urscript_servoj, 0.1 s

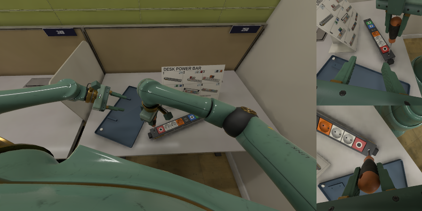R joints 66 -7 -83 87 103 -121 -128, 347 114 957, 1 0 -100, -98 18 -1, 33. L joints -10 84 -13 118 138 -38 -86, 374 278 999, 34 -75 -57, -94 -19 -30, 55. Torso joints 398. Base. Head 16 54. Camera 116 20 1425, 56 16 -81, 27 -96 0
servoj([1.1600, -0.1254, -1.4461, 1.5160, 1.7893, -2.1200, -2.2322]) # right
rq_move(179) # right
servoj([-0.1799, 1.4619, -0.2339, 2.0664, 2.4046, -0.6573, -1.4969]) # left
rq_move(128) # left
set_torso([0.398])
set_base([0.000, 0.000, 0.0000])
set_head([0.2753, 0.9489])

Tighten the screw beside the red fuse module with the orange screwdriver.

servoj([1.1767, -0.1226, -1.4660, 1.5128, 1.7927, -2.0924, -2.0323]) # right
rq_move(202) # right
